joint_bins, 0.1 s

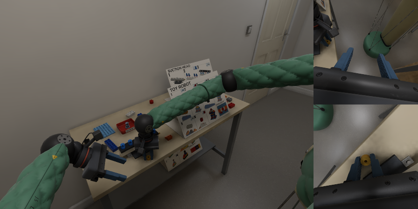R joints 66 8 -93 88 -114 82 -61, 671 212 15, 0 1 -100, 60 80 0, 23. L joints 28 72 -39 111 -58 86 -92, 559 389 189, -37 -67 -64, -87 49 0, 60. Torso joints 794. Base. Camera 183 506 660, 68 -52 -52, -63 -77 -6

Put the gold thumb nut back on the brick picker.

129 128 129 129 129 129 129 1 128 128 128 128 128 128 128 140 128 128 128 128
